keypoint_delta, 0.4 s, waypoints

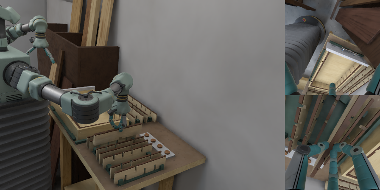R -52 598 1055, 0 100 0, -56 0 83, 5, tips 0 -17 146, 7 5 143, -3 5 145. L -617 450 1576, 0 100 0, 0 0 100, 142, tips 0 109 127, 95 -55 129, -95 -55 129. Base. Camera 715, 4 37 93, 99 -11 0

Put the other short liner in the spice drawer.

R480460527517500491488501507t500525485i475485479m526482475 L500500500t500500500i501499499m499499499 B500500500
